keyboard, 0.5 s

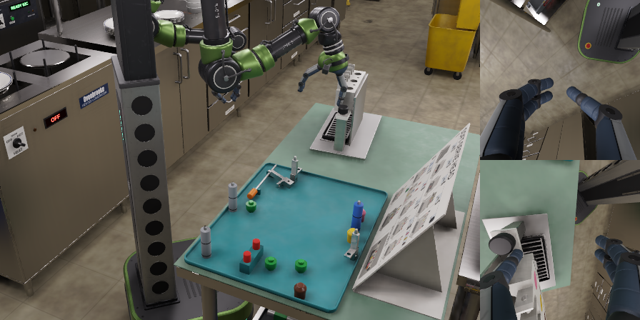R 251 687 1552, -26 96 10, -90 -27 33, 112, tips 0 -68 145, 12 62 147, -12 62 147. L -46 862 1908, 18 98 7, -93 19 -33, 20, tips 0 19 145, 12 -18 147, -12 -18 147. Base. Camera 1772, 0 51 86, 100 0 0

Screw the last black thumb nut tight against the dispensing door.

R> d41 r2 s30 k3 q11 l9 x41 thumb 0 14 0 index 0 -17 0 middle 0 -15 0
